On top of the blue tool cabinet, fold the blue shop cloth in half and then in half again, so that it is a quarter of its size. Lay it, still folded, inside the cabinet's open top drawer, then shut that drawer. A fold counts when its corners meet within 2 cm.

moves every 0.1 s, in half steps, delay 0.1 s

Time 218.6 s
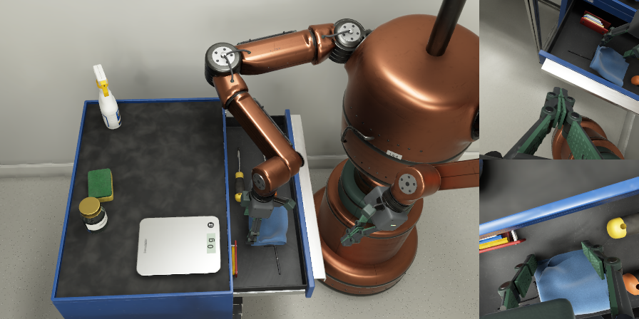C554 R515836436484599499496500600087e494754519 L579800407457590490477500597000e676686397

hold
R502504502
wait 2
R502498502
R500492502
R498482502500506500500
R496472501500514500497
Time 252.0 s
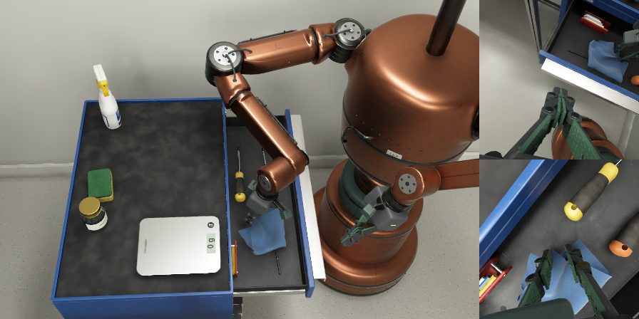C554 R517834443482598511552500586029e494751517 L579800407457590490477500597000e676686397

R500504502502492498500
R501504506500488500504
R501504506500486500500
R501504506500484500504
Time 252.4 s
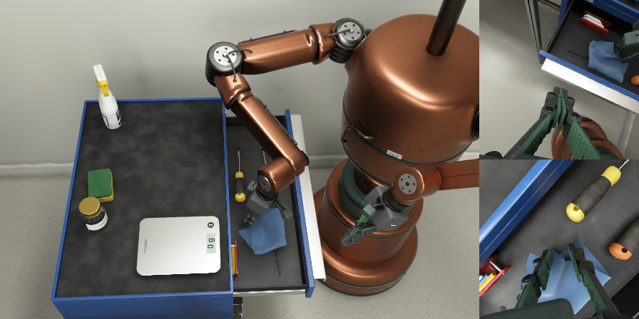C554 R517834443482598511547499588036e494751516 L579800407457590490477500597000e676686397

R501504506500488500500
R501504506500490500500
hold
hold
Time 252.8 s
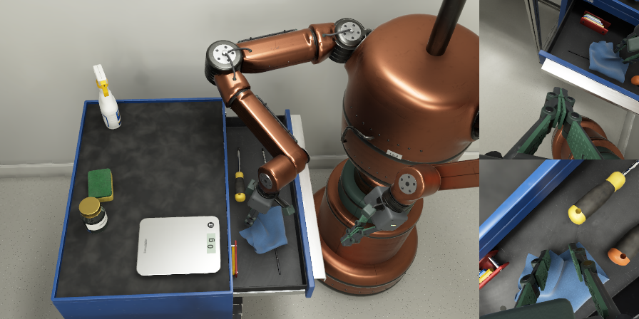C554 R517834444481598510541499591040e494751518 L579800407457590490477500597000e676686397

hold
R500506502500496500500
R499506504500494500506e499494504
R501506506500490500500
R500506508500488500509
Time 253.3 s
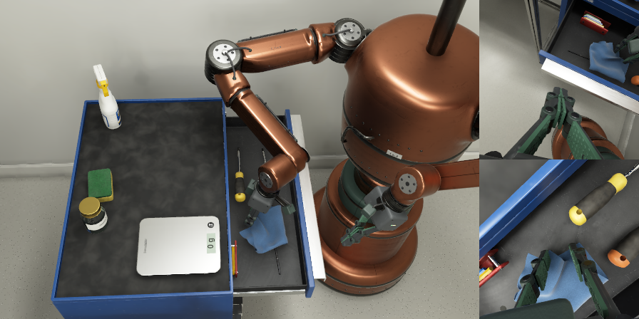C554 R517834444481598509539499592041e494750518 L579800407457590490477500597000e676686397

R500506508500486500500
R500506508500486500506
R500506508500488500500
R500506508500488500505
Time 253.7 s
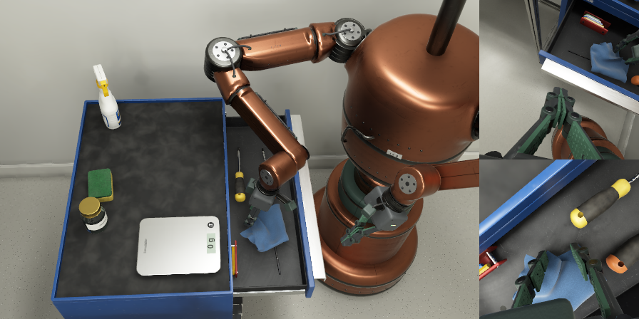C554 R517835445480598507532500595053e493750520 L579800407457590490477500597000e676686397

R498506508500490500500
R498506508500490500500
R498506508
hold
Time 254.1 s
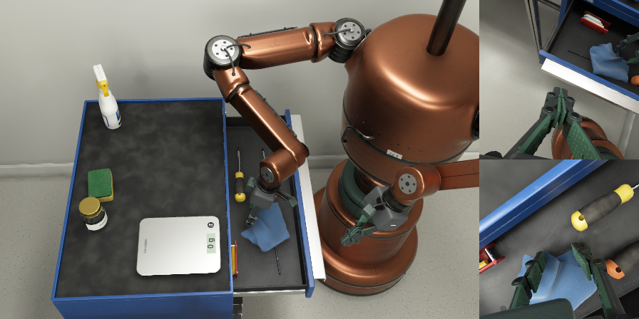C554 R517835446480598505526500597058e493749522 L579800407457590490477500597000e676686397

R501506506502498500500
hold
hold
hold
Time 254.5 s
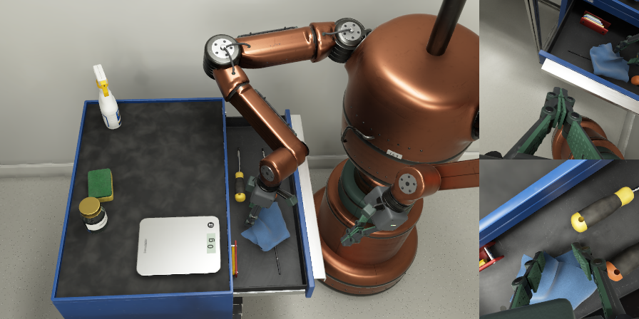C554 R517835447479598505524500597059e493749522 L579800407457590490477500597000e676686397

hold
R500496502
R500484502
R500472500500498500500
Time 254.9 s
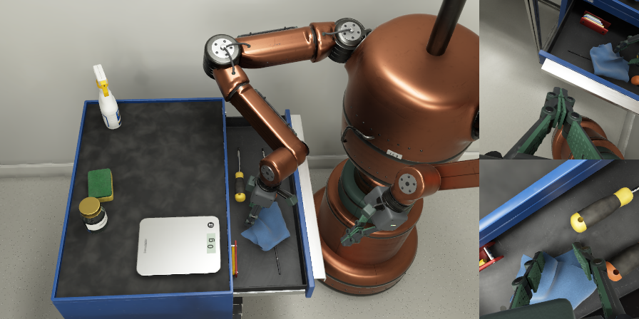C554 R517834447479598505524500597059e493749522 L578800407457590490477500597000e676686397

R500464492500492500503
R501472478500476500500
R500486463500460500500
R498496451500446500500
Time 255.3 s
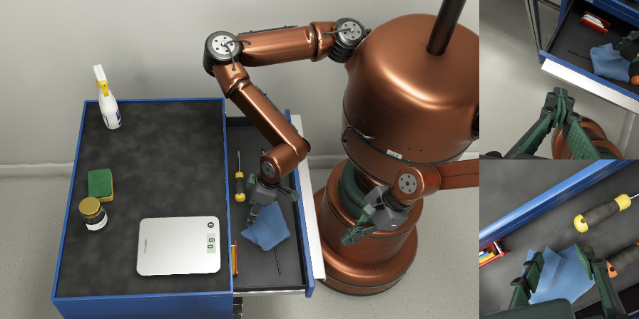C554 R517829445479598503516500599062e493747522 L579800407457590490477500597000e676686397

R499498447500442500500
R499496445500440500500e507496475
R499498445500440500500e506494479
R497498444498440500503
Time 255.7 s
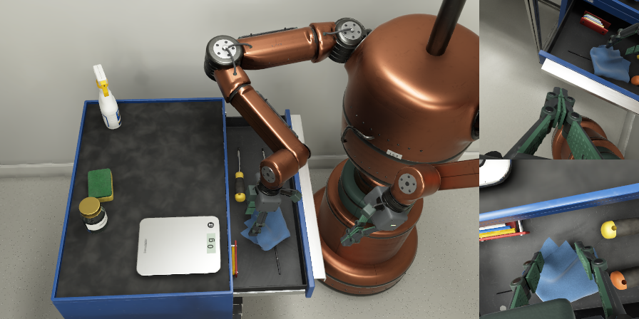C554 R517829436479598497481499598062e494747518 L578800407457590490477500597000e676686397

R499500447498442500500
R500498451498448500500
R500498459500456500500
R499498473500470500500
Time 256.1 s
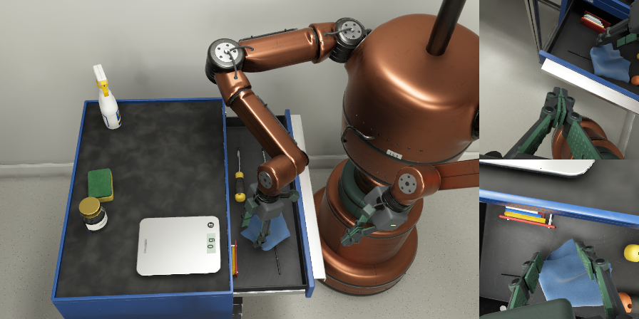C554 R517829426482598490450500587065e495747515 L578800407457590490477500597000e676686397

hold
hold
hold
hold
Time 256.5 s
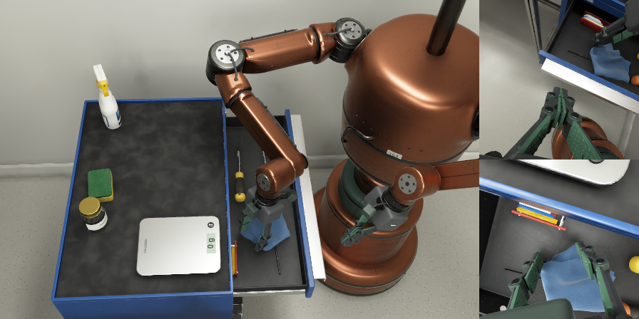C554 R517829424483598488442500581065e496747514 L578800407457590490477500597000e676686397

R499502504498490502489
R496504507498478502479
R494508509498462500500
R492510507500454500500
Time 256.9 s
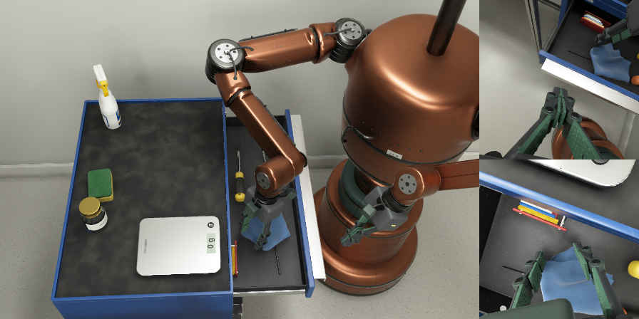C554 R516829425484598486436500577053e495747515 L578800407457590490477500597000e676686397

R495512503498462498500
R498514502498480498508
R502516498497494495500e496504509
R503516496495502495515
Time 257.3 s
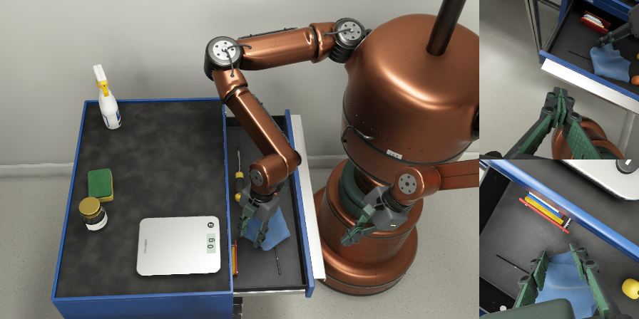C554 R516832425488598483422502563045e494748519 L578800407457590490477500597000e676686397

R505516495497506495500
R506512493496506497511
R508510491500506500500
R508510493502504502500
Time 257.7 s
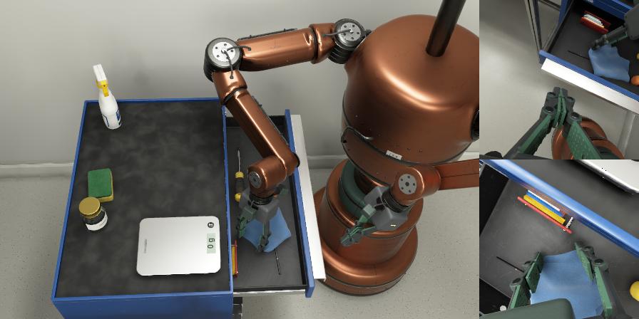C554 R516834424490598481424505565066e493750519 L578800407457590490477500597000e676686397

R505508495503502505500
R505508497503500505500
R502508498504502503500
R502508502502504500503
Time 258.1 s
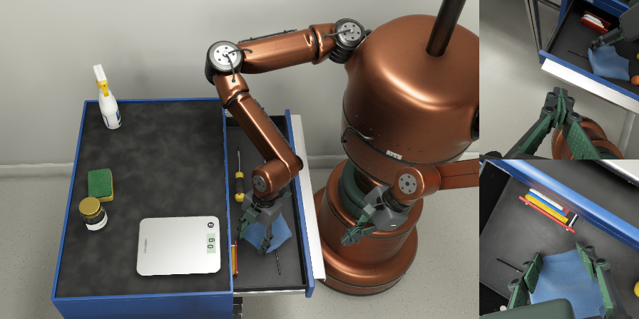C554 R517835423487598483424502565066e494750517 L579800407457590490477500597000e676686397

R499508506500508500500
R498508508500512500507
R498508510500516500500
R500506510502518500505
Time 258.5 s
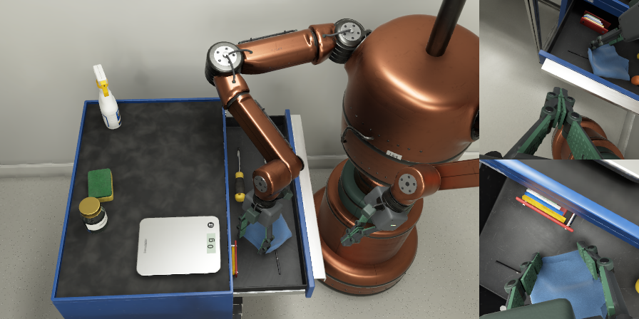C554 R517835424486598483428502569074e494751516 L579800407457590490477500597000e676686397

R500506512502518500500
R500506510502516500500
R498506510500512500500
R498506508500508500500
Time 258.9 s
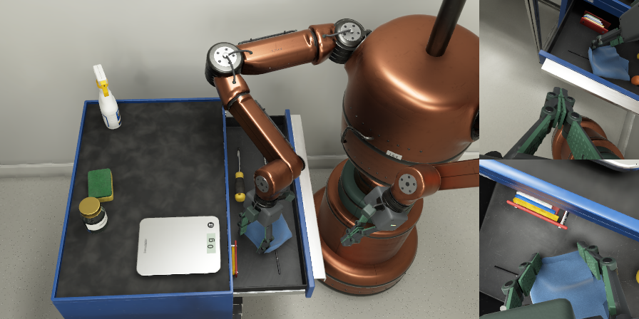C554 R517835425485598485435501576078e494751516 L579800407457590490477500597000e676686397

hold
R499506504502502500500
hold
hold
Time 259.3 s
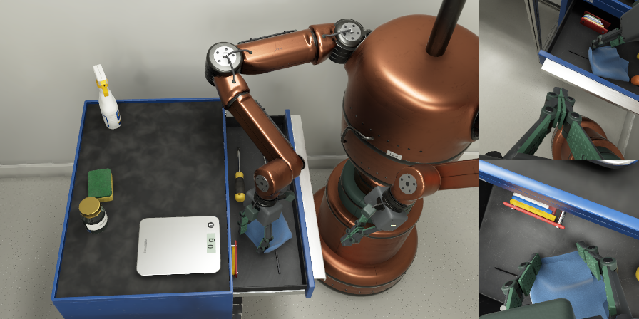C554 R517835425485598485437502578078e494751517 L579800407457590490477500597000e676686397

R500496502
R500484502
R500472502502498502500
R502466502502502502500
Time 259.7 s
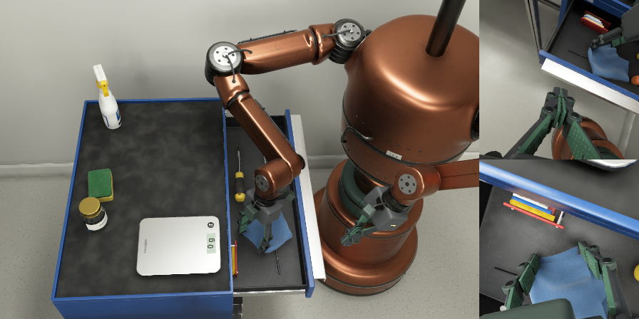C554 R517834426484598486437501578079e494751517 L578800407458590490477500597000e676686397

R500472512502516500500
R500482520502534500500e502482500
R498490530500548500500
R499496535500554500497
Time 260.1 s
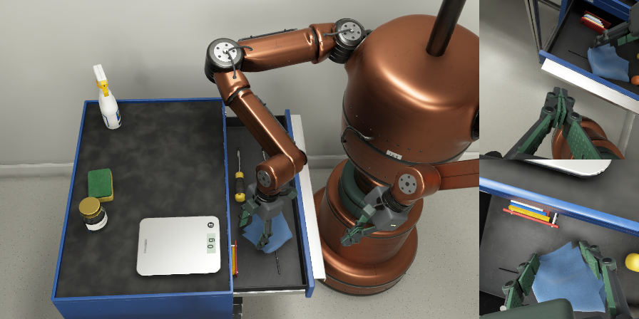C554 R517830428482598488446500584079e494748517 L578800407458590490477500597000e676686397

R500500537500558500500
R499502536502558500500
R499500536502558500500
R499500536500558500500
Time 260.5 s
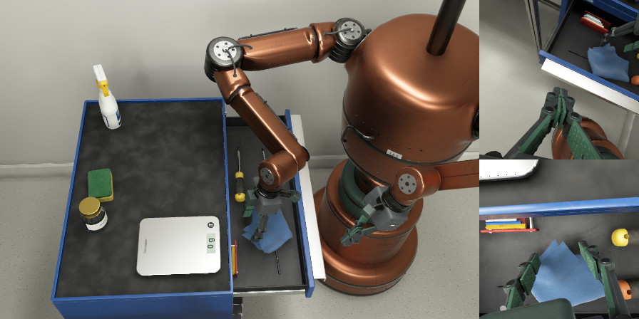C554 R516830434479598495478500598076e494748518 L578800407458590490477500597000e676686397

R500500539500558500500
R500500539500558500500e499496504
R499500535500554500497
R498500530502548500500
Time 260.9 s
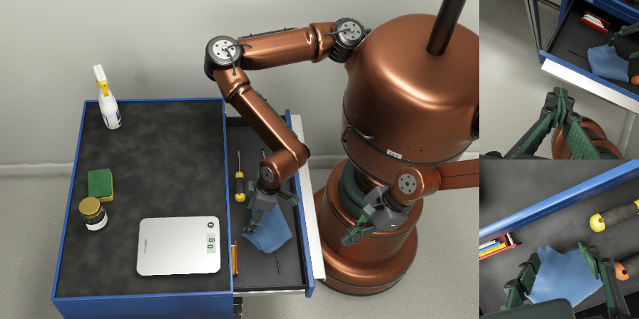C554 R516830440479598502513501599076e494748519 L578800407457590490477500597000e676686397

R500500520502532500500
hold
R501500504500506500500
hold
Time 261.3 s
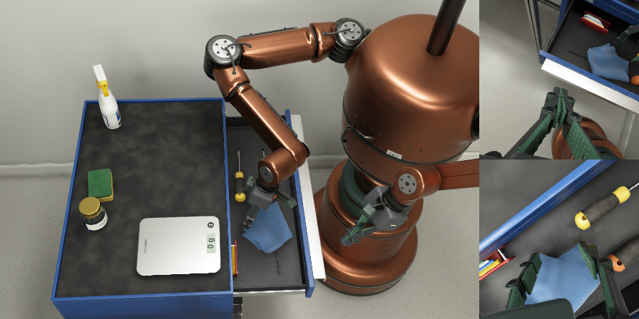C554 R516830444479598506530500595073e493748520 L578800407457590490477500597000e676686397

hold
R500498500
hold
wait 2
R496508497500494500508
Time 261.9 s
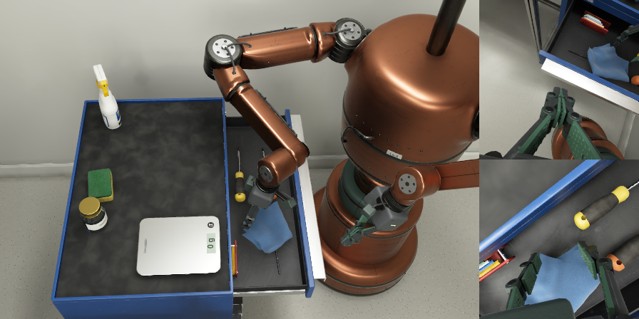C554 R516830444480598506531500595073e493748520 L578800407457590490477500597000e676686397

R493518494500488498500
R493526496
R496526497
R500522500
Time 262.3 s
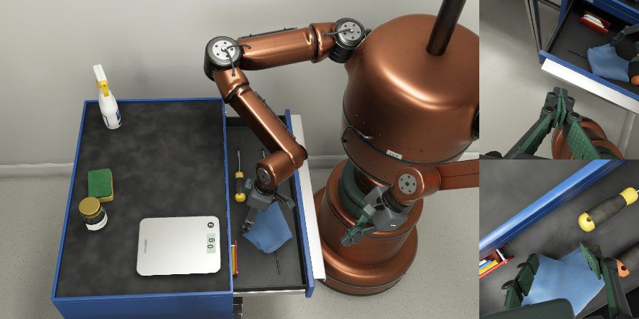C554 R515833443480598506526500597081e493749520 L578800407457590490477500597000e676686397

R500516500
R500512500
R500508500500500500497
hold
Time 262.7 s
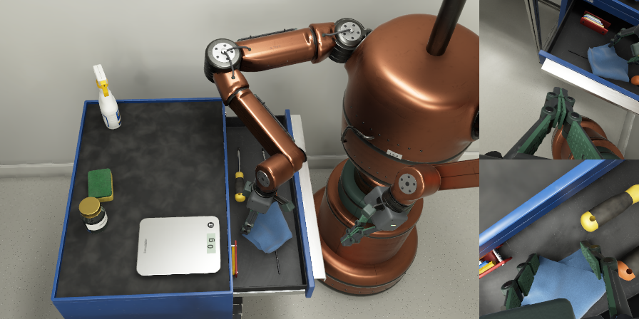C554 R515835443480598505526500597081e493751520 L579800407457590490477500597000e676686397

R501506504500500500490
R500506508
R502506511502502500490
R501506513502504500500
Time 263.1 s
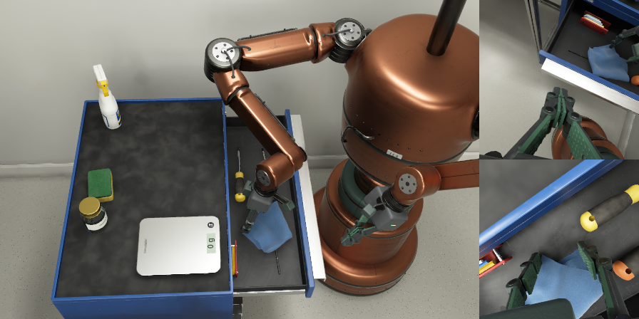C554 R515835443480598505526501597070e493751520 L579800407457590490477500597000e676686397

R503506515502504500490
R503506515500502500490
R505506517500502500490
R505506515502500498490
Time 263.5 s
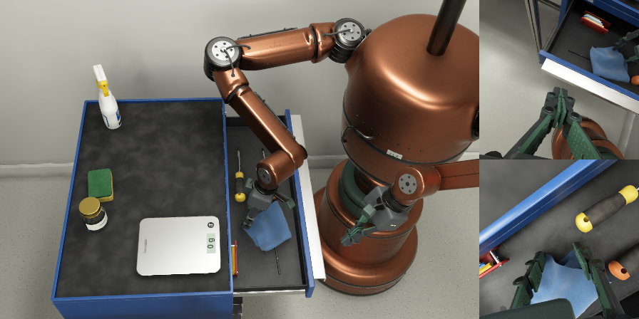C554 R515835445480598505527501596055e493751521 L579800407457590490477500597000e676686397

R505506515502500498490
R505506513502500500490
R503506513500500500490
R503506513502502500500
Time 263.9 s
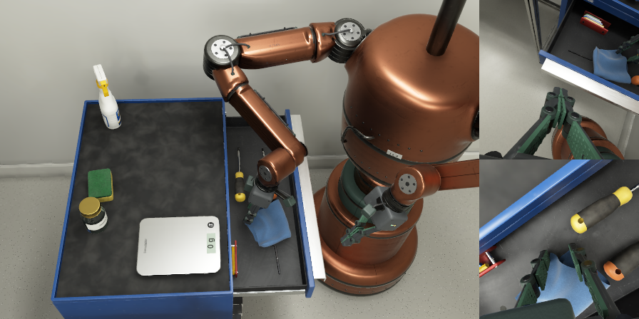C554 R516834447480598505528501596037e493750523 L579800407457590490477500597000e676686397

R501506513502504498500
hold
R500506508500504500500
hold
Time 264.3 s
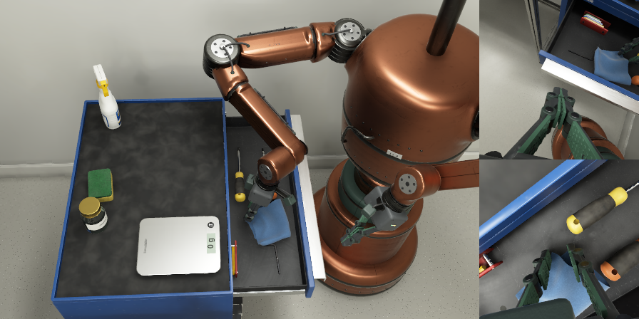C554 R516834448480598506529500596034e492750524 L579800407457590490477500597000e676686397

R501506504
hold
R502506502502500498500
hold
hold
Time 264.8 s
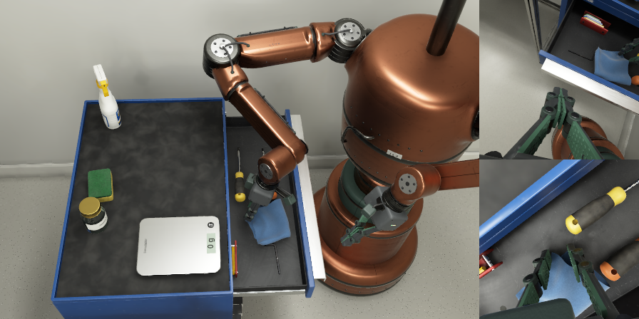C554 R516834448480598505530501595033e492750524 L579800407457590490477500597000e676686397

hold
R501506504502504500497
R499506504502508500496
R499506504502516500500
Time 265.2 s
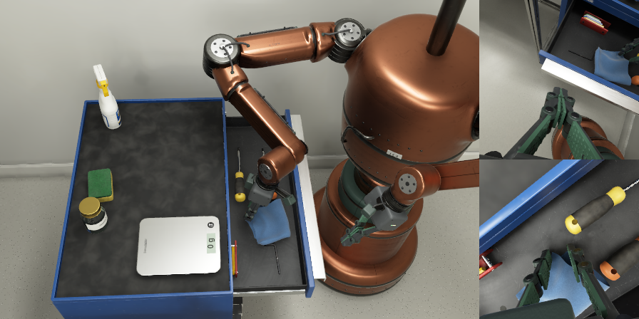C554 R516834449480598506531500595030e492750524 L579800407457590490477500597000e676686397

R499506504500520500497e501498494
R499506506500524500500
R499506506500526498497
R499506506502526498500
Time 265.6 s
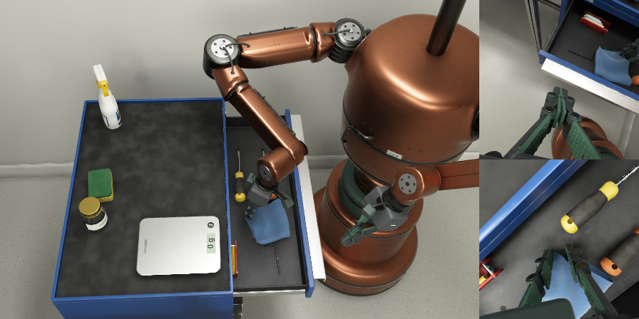C554 R516835449481598508542501591026e492750523 L579800407457590490477500597000e676686397

R501506506502526500497
R501504504502522500500
R501504504500520500500
R499494504
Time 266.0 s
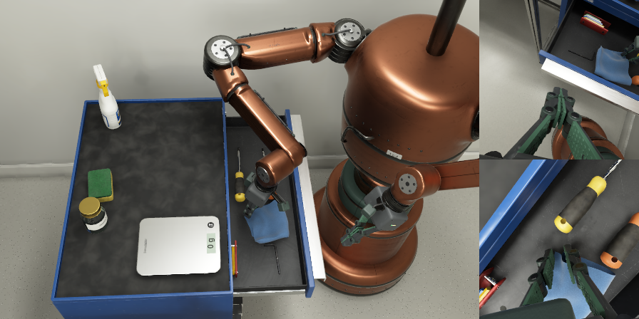C554 R516835449482598511554500584021e493750522 L579800407457590490477500597000e676686397

R499482504
R500470502
R502462500500498500503
R504468501502486500500
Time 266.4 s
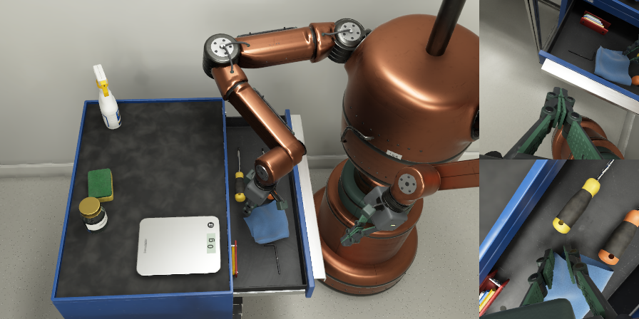C554 R516832450483598511558500582022e493749523 L578800407457590490477500597000e676686397

R506476499502470500504
R509488498500452500500
R511494498500438500503e497492514
R511498498500430500500e496492518
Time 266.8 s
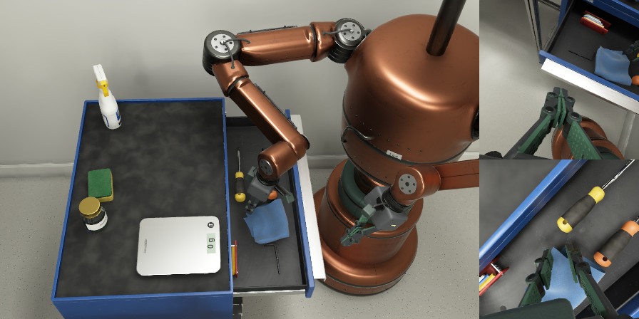C554 R517828450481598508541500591028e492747524 L578800407457590490477500597000e676686397

R513500499500426500500e496492520
R513500499500424500500e498494520
R515500499500424500505
R515498499500426500500
